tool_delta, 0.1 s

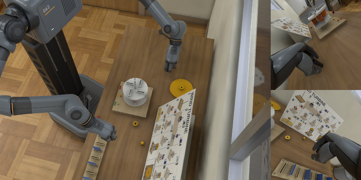R -149 1180 447, 2 100 -1, 92 -3 -38, 11, tips 17 33 124, 25 61 124, 6 61 125, -13 40 66. L 156 1293 886, -1 100 -4, 19 4 98, 31, tips 17 -23 124, 26 -70 125, 6 -71 125, -13 -41 67. Base. Camera 1337, -2 87 49, 100 2 0

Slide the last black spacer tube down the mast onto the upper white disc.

R500500500500500500501t500500500i500501500m500500500r500500500 L500500501500499500499t500500500i500500500m500501500r500500499
